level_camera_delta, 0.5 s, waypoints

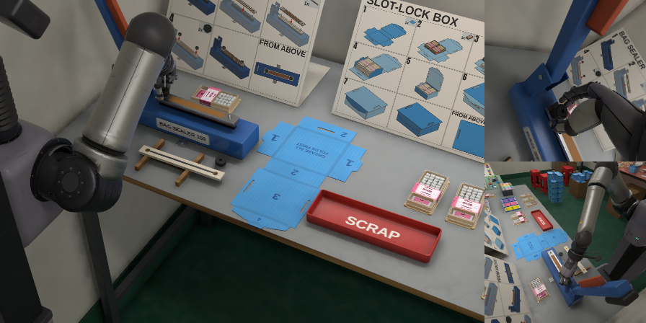R -220 1141 1535, 0 100 -1, 13 1 99, 33, tips 13 16 104, 20 62 105, 5 62 105, -8 34 55. Camera 1239, -2 67 75, 100 3 0

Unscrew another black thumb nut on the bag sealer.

R502499500501573500501t500499500i501500500m500499500r500500500
